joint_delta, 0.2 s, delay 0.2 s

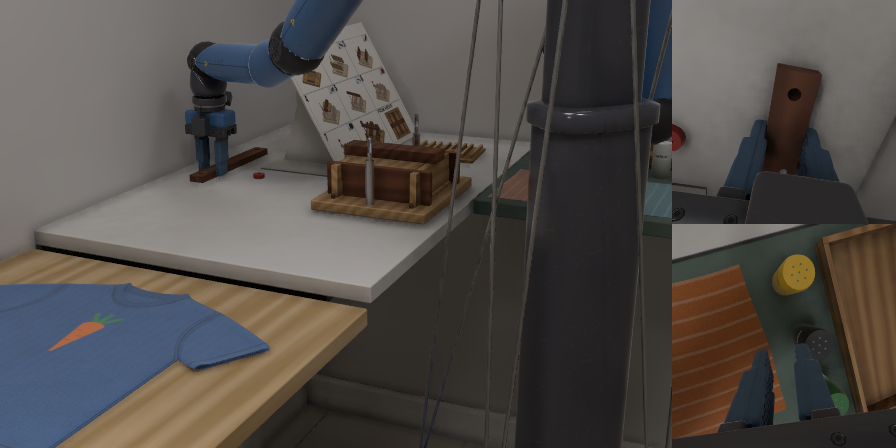R joints 16 -19 139 0 -103 125, 346 -288 113, 28 -7 -96, 60 -77 23, 22. L joints 19 39 47 0 -86 116, 623 399 14, 0 0 -100, 71 70 0, 32. Torso joints 719. Base. Camera -1214 757 506, 90 -31 -32, -33 -94 -1

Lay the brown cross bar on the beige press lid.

L500496521500483500468 B500500500
